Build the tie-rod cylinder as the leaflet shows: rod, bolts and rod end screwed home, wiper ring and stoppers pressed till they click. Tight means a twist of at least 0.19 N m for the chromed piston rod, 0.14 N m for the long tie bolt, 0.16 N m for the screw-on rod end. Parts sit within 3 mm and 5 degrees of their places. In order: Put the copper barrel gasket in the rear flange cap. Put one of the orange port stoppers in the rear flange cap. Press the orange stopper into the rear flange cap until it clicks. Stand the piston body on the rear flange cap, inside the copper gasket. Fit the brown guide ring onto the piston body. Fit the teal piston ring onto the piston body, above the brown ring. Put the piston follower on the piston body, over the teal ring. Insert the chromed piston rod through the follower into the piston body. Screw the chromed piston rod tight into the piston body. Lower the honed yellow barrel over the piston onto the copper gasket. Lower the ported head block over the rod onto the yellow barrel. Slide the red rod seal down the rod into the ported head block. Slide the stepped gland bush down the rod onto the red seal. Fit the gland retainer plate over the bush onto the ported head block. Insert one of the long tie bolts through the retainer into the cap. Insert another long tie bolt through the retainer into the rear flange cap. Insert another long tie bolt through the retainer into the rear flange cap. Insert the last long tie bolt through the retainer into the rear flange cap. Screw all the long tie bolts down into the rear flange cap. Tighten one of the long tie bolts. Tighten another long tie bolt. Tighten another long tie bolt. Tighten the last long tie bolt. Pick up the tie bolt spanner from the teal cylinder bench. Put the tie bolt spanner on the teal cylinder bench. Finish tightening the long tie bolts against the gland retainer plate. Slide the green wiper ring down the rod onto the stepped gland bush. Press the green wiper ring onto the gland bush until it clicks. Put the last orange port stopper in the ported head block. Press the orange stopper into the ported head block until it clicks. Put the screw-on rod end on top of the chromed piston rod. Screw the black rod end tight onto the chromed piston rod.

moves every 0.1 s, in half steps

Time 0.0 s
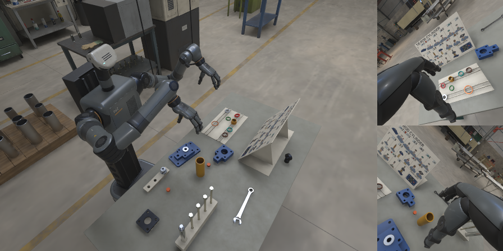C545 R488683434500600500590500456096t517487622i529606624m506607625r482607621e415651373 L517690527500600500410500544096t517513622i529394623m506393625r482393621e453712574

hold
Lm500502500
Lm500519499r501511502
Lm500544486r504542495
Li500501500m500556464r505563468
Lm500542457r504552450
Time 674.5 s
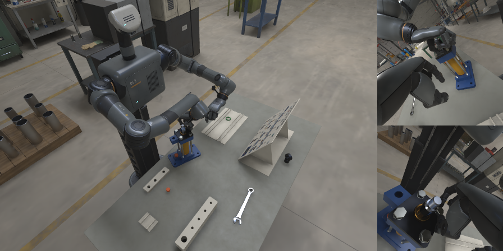C545 R482715460498600502440497580008t514530606i525564609m506545563r486543556e441643382 L517717476483596478559528576013t517475623i525433625m506456574r487460567e490681573

R498496500500470500500
R498498500500442500500e540500539
R498500502500430500500
R498500502498428500500
R498500500498428500500e540494549
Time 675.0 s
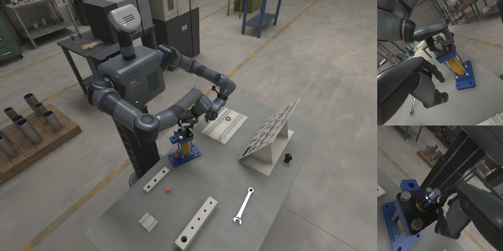C545 R482715460498600501409497542007t515530607i525563609m506545563r486543556e450644392 L517717476483596478559528576013t517475623i525433625m506456574r487460567e490681573

R498500498500432500500
R498500500500458500500
R498502500t501499500i500501500m500499504r500499503
R500504498t502499501m500498507r500499505
Rm500499509r500499505
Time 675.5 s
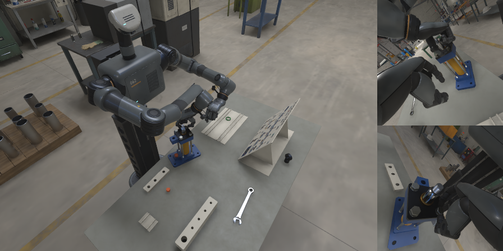C545 R481715460497600500401497511008t516529607i526564609m506543566r487542559e454643398 L517717476483596478559528576013t517475623i525433625m506456574r487460567e490681573

R500502500r500499505
Rt501499501m500501504r500499504
Rr500499504
R498502500500498500500r500499502
hold
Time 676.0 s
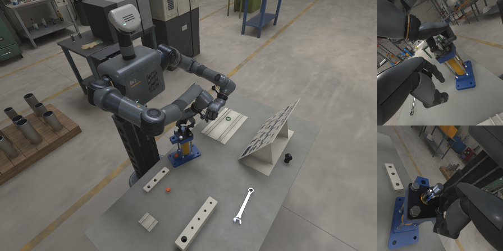C545 R481715460497600500401497511008t517529607i526564609m506544573r487541565e454643398 L517717476483596478559528576013t517475623i525433625m506456574r487460567e490681573

R500502500500500500500t501501501i500498500m500500502r500500501
Rt500504500i499495500
Rr500500501
R498504498i500501500
Rt500497500i500499499
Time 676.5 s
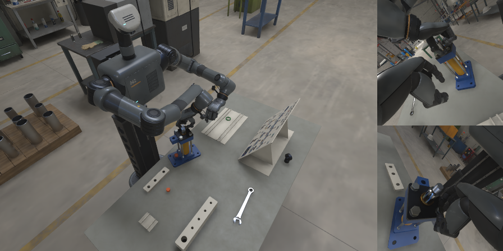C545 R481715460498600500401498510004t517532607i525561609m506544575r487540566e454643398 L517717476483596478559528576013t517475623i525433625m506456574r487460567e490681573

Rt501503498i500494497m500500498r500500499
Rt502508496i499489495m500500497r500500497
R500502500500502500500t502513495i499486493
R502502500500512500500m500500497r500500497
R502502500500522500500t502514495i499486493m500500497r500500497
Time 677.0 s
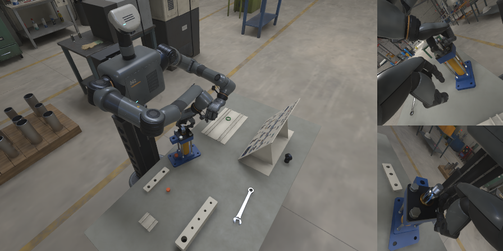C545 R481716460497600500401498516004t516532607i525561608m506544571r487540563e454643397 L517717476483596478559528576013t517475623i525433625m506456574r487460567e490681573

R502502500500528500500t503514494m500500497e488496482
R502502502500528500500m500500497r500500497
R502504502500516500500
R502504502502506500500i499486492m500500497r500501497
hold
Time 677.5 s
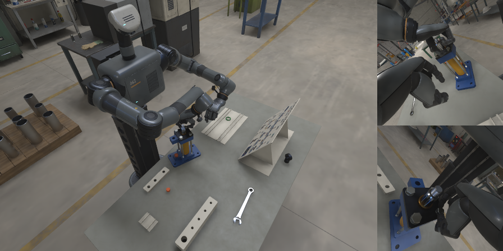C545 R481715460497600500405498531004t515532607i525561609m506544567r487541559e452643394 L517717476483596478559527576013t517475623i525433625m506456574r487460567e490681573

Rm500500497r500501498
R502504502500502500500
R502504502500512500500
R502502502500524500500m500501498r500501499
R502502502500528500500
R500502502500526500500
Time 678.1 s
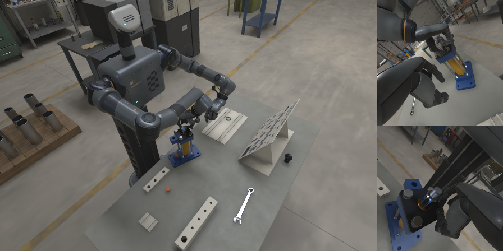C545 R481715460497600500410498543004t515532607i525561609m506545564r486542557e450643392 L517717476483596478559528576013t517475623i525433625m506456574r487460567e490681573

R500502502502518500500
hold
hold
R500502502500512500500
R500502502500524500500
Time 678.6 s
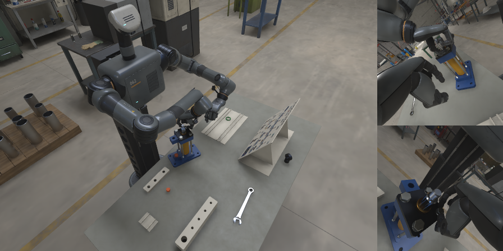C545 R481715460498600501415497553004t515532607i525560609m506545563r486543557e448644389 L517717476483596478559528576013t517475623i525433625m506456574r487460567e490681573

R502502502500530500500e484496483
R500502500500528500500
R500502500500516500500
Rt506514494
hold
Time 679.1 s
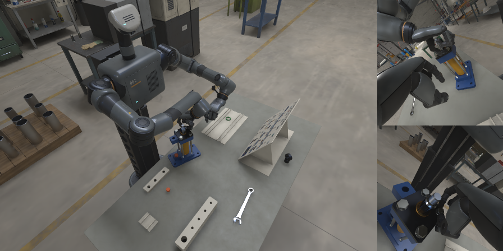C545 R482715460498600501425498567004t515532607i525560609m506545563r486543557e445643386 L517717476483596478559528576013t517475623i525433625m506456574r487460567e490681573

hold
R500502502500504500500
R500502500500514500500
R500502500502524500500
R500502500502528500500
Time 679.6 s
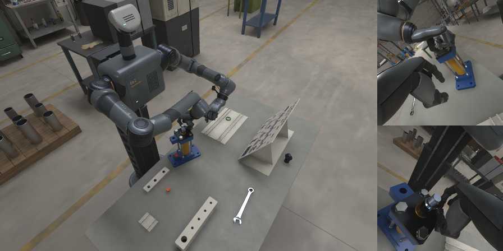C545 R482715460498600501430498571004t516532607i525560609m506545563r486543557e443643384 L517717476483596478559528576013t517475623i525433625m506456574r487460567e490681573

R500502500500526500500
R500502500500516500500
hold
hold
R500502500500516502500e490494490
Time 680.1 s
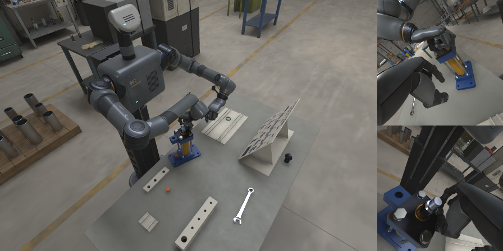C545 R482715460499600502441498581004t515532607i525560609m506545563r486543557e441644382 L517717476483596478559528576013t517475623i525433625m506456574r487460567e490681573

R500502500500526502500
R500502500500520500500
Rt508514493i499486492
hold
hold
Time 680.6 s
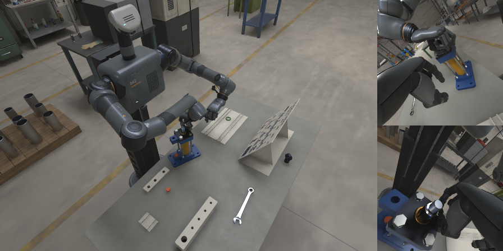C545 R482715460499600502452498587004t515532607i525560609m506545563r486543557e439642380 L517717476483596478559528576013t517475623i525433625m506456574r487460567e490681573

R500502498500506500500
R500502498500512500500
hold
R498502498502504502500
hold
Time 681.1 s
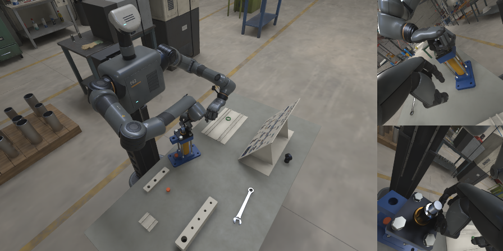C545 R483715460499600502456498590004t516532607i525560609m506545563r486543557e438642379 L517717476483596478559528576013t517475623i525433625m506456574r487460567e490681573

hold
R498500498500500500500
hold
R498500498
hold
Rt505512494i499488493
Rt502505498i499495498
R495500497t500499500i500501500
R495498497500498500500
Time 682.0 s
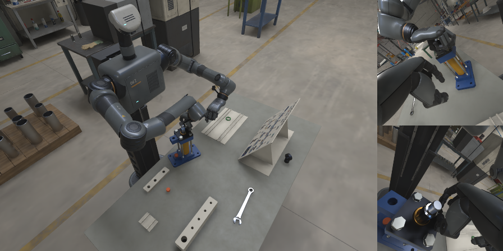C545 R483715460499600502456498590004t516532607i525560609m506545563r486543557e438642379 L517717476483596478559528576013t517475623i525433625m506456574r487460567e490681573

R495496497500496500500t500498500i500502500
R497496496500478500500t501497500i500502500
R497496496500456500500t501497500i500502500
R500498500500442500500t501498500i500502500m500499503r500499502 L500500498
R500500502500442500500m500500506r500499505e543502541
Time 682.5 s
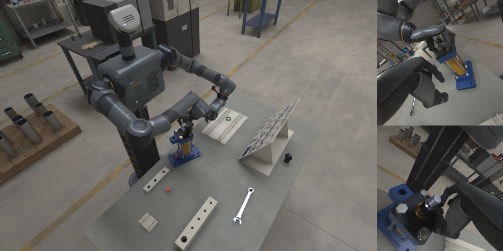C545 R482715460498600502433498574009t516529607i525563609m506545564r486542557e443644384 L517717476483596478559527576013t517475623i525433625m506456574r487460567e490681573

R501500504500460500500t501500500m500500507r500499505
R498502502500484500500m500500506r500499506
R498504498m500500505r500499505
Rm500499504r500499504
hold
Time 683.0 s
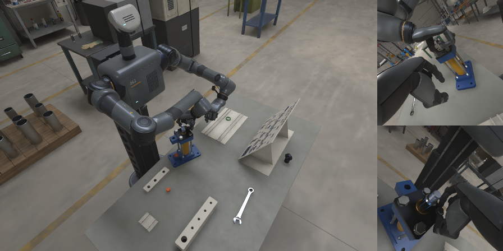C545 R482715460498600501420497561009t517529607i526564609m506544574r487540566e446644388 L517717476483596478559527576013t517475623i525433625m506456574r487460567e490681573

Rr500500501
R500502502m500500501
hold
hold
Rt500503501i500497500
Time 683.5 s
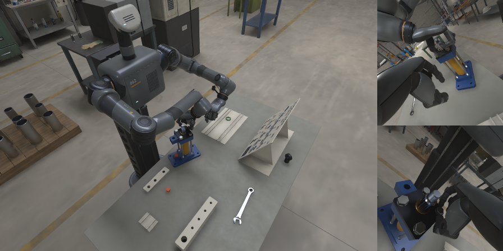C545 R482715460498600501421498561009t517529607i526564609m506544575r487540566e446644388 L517717476483596478559528576013t517475623i525433625m506456574r487460567e490681573

R500504500t500504501i500495500
hold
Ri500495500
Ri500499500
R500506500t501505497i499492496m500500499r500500499
Rt503514493i499484491m500500497r500500497
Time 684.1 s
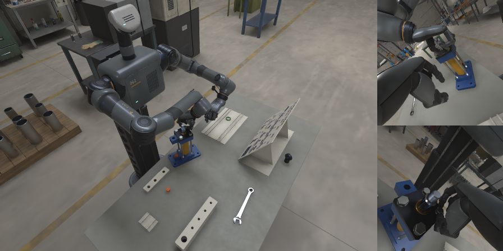C545 R482715460498600501420498561003t517532607i525560608m506544574r487540566e446644388 L517717476483596478559528576013t517475623i525433625m506456574r487460567e490681573

R500504500500502500500t503521489i498479486
R502502500500512500500i499482489m500500497r500500497
R502500500500516500500m500500497r500500497
R502500500502510500500m500500497
Rt505518492i499483490m500500497r500500497
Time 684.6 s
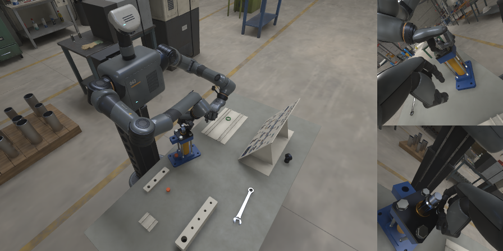C545 R481716460497600501426497567000t515537605i525555606m506544570r487540561e445644386 L517717476483596478559527576013t517475623i525433625m506456574r487460567e490681573

Rt506518492m500500497
Ri499482489m500500497r500501497
Rt506518491m500500497
Ri498481487m500500497r500501498
Ri499480486m500501498r500501498
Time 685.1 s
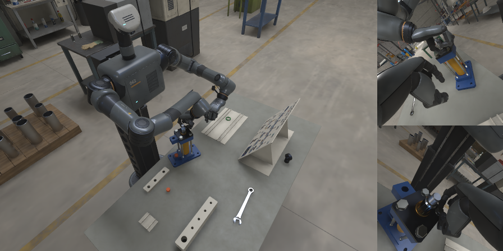C545 R482715460499600501426499567000t513537605i525556608m506544565r487542557e445644386 L517717476483596478559527576013t517475623i525433625m506456574r487460567e490681573

Rm500501498r500501499
R500506502500510502500t508518491r500501499
R502506502501522504500
R502506500503520504500t508519491
R502504500503510504500
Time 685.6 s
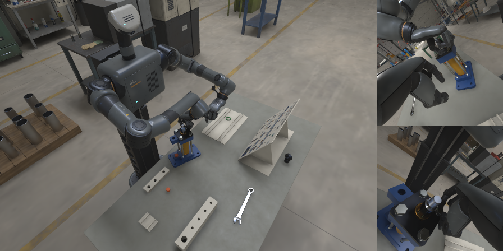C545 R482715460499600502434498575000t511538605i525555608m506545563r486543556e442644384 L517717476483596478559527576013t517475623i525433625m506456574r487460567e490681573

hold
hold
Ri498480486
R502506502t511518491
R509504494500502502500t508508498i499481486
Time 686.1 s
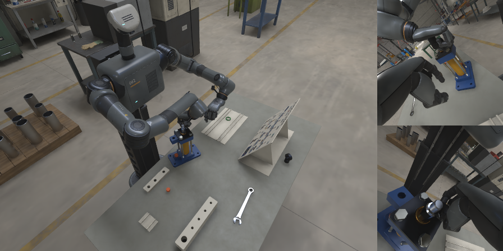C545 R480715460499600501435498576000t517555597i524547607m506546563r486543556e442644383 L516717476484596478560527576013t517475623i525433625m506456574r487460567e490681573

R514506497500512502500t501488510i500503501m500499501r500500501e497496496
R514504499501524504500t504506501i499482485e490494490
R514504499500520502500
Rt504508496i499480482
Rt504507495r500500499 L504502499
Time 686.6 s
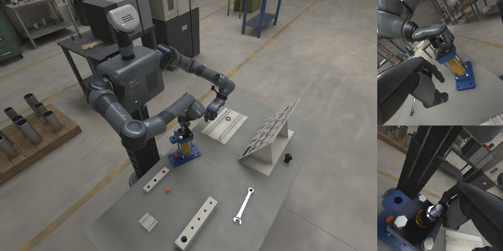C545 R480715460499600502444498583000t517556601i524547609m506545564r486543557e440643381 L516717476484596478560527576013t517475623i525433625m506456574r487460567e490681573

Rt504507495
Ri499482482
R518504497500496502500t503500499i499488488m500500502r500499502
R518502497500492502500t500485506i500504497m500499505r500498506
R520498498500488502500t501473507i502518501m500500507r500499506
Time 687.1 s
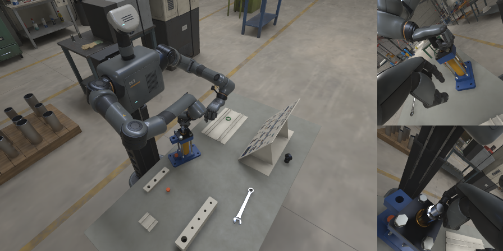C545 R480715460499600502442498581000t516556600i524548609m506544566r487542559e440643381 L516717476484596478559527576013t517475623i525433625m506456574r487460567e490681573

R520494498500484502500t499472508i502519500m500500505r500499506
R515492503501478504500t501468509i502517498m500500502r500499505
R506488511501474504500t500473509i501514498m500500505r500499504
R499486516502470502500t501477506i501510497
R495482517502470500500t501496501m500500504
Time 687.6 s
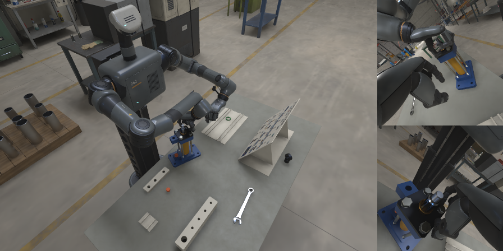C545 R483715458498600501426498567018t517521608i526566609m506544574r487540566e444644385 L517717475483596478559527576013t517475623i525433625m506456574r487460567e490681573

R493482516502480502500t501505499
Rt500508499i500499500
Ri500494501
Rt499503500
Rt500502499i500496501
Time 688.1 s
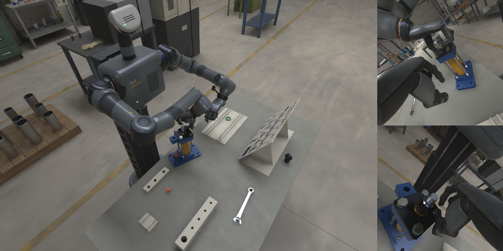C545 R482713460497600501420497560012t517526607i526567608m506544575r487540566e446643387 L517717476483596478559528576013t517475623i525433625m506456574r487460567e490681574

Rt500501500
hold
R498500502
hold
R500500500
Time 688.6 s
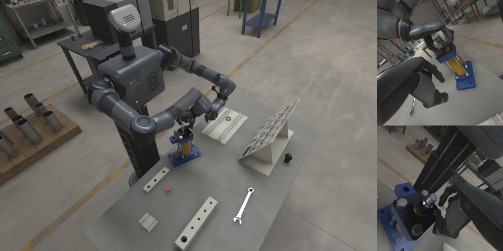C545 R482713460497600501420497560011t517527607i526566609m506544575r487540566e446643387 L517717476483596478559528576013t517475623i525433625m506456574r487460567e490681573

hold
hold
Lt500501501i500499501
Lt500508502i501490502
Lt500521502i502477502
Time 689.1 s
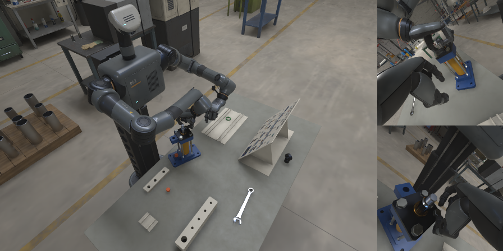C545 R482713460497600501420497560011t517527607i526566609m506544575r487540566e446643387 L517717476483596478559528576021t517479625i526427626m506456574r487460567e490681573

Lt500531499i503470499
Lt501530497i503472497
hold
Lt500509498
hold
hold
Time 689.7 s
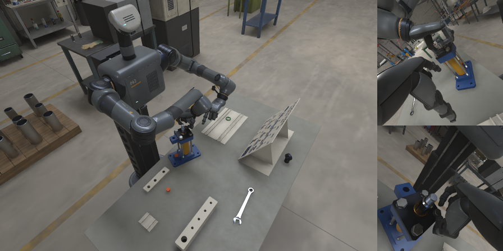C545 R482713460497600501420497560011t517527607i526566609m506544575r487540566e446643387 L517717476483596478559528576070t517512622i529395624m506456574r487460567e490681573

R500472500e502480498 Lt500496501i499509501
R500442500e498464492 Lt500490501i499515501
R500420498500504500500e491460485 Lt500490501i499515499
R499416494500512502500e486460482 Lt500489500i499512492
R498436480503522504500e472472471 Lt500489495i499512485
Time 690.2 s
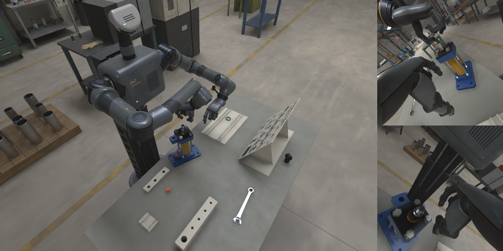C545 R482697460497600502423497564011t517527607i526566609m506544575r487540566e445635385 L517717476483596478559528576050t517501623i527413622m506456574r487460567e490681573

R495464464507532503500 Lt500487488i499511487
R493492442507536503500 Lt500488485i499510492
R490510429507536503500 L497498496t500490489i499511498
R489516425509536502500 L491482483504504497500t500490494i500506499
R490516427509536502500e421502458 L484466469507508495500t500489498i500505499
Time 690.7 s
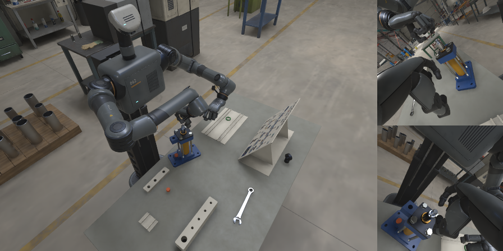C545 R480695445497600509447491585011t517527607i526566609m506544575r487540566e428635372 L516715475484596479560527575023t517483608i526430609m506456574r487460567e491680573

R492516426507538503500 L475450454509510492500t500495499i500504499
R491516424507536503500 L466438441508512490500i500503500
R489516425507536503500 L455438435510516490500t500499500
R489516425506536501500 L447446435510516490500t500498500
R490518427506536501500e432492487 L437454437508516490500
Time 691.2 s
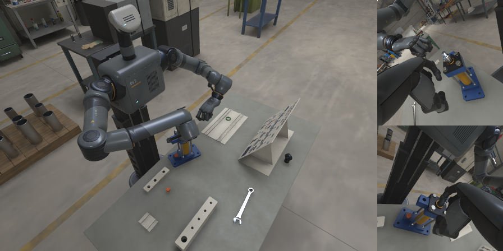C545 R478699424499599516480484597011t517527607i526566609m506544575r487540566e407636365 L506701460490599490571514569014t517476607i526434609m506456574r487460567e506678561

R490518427507536503500 L431464440506516491500t500497499i500504499r500500499
R490518429507536503500 L426474443507516493500t500498500i500501500r500500501
R491520432507536503500 L422482446507516493500t500497499i500503499r500500499
R491528441506536501500 L419500449505516493500t500500501i500498501r500500501
R492536451506538501500 L419520453502516498500
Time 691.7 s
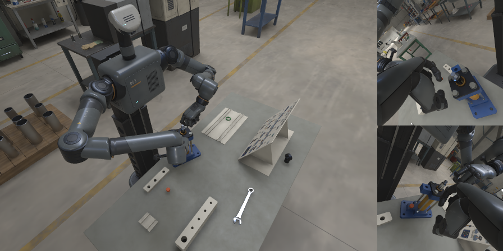C545 R476704407503598522511478597011t517527607i526566609m506544575r487540566e392636363 L488695446497600498581503558010t518473607i526436608m506456574r487460566e517679539

R493544463506536499500 L432544466500514502500
R495550474506534499500 L449564479499510506500i500499500
R497548486506530499500e476510503 L472564491
R499538496504522499500 L487550498496502503500
R500522500500512498500 L496528501
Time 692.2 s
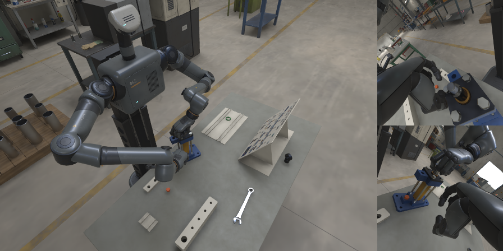C545 R475716399511596525540472587011t517527607i526566609m506544575r487540566e384639364 L474708438495600499586504551012t517474608i526434609m506456574r487460567e514684533

hold
R500500500500500500500
L500500500
R500498500
hold
hold
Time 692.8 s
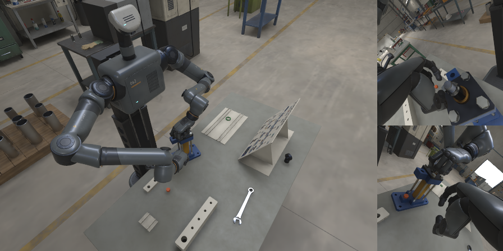C545 R475718399512596525543472586011t517527607i526566609m506544575r487540566e384639364 L474711438495600498586505550012t517474608i526434609m506456574r487460567e513685534

hold
hold
R502500500
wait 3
L500506502502502498500t500498499i500502499r500500499
L501512504502504498500t500495498i499505498m500500499r500500498
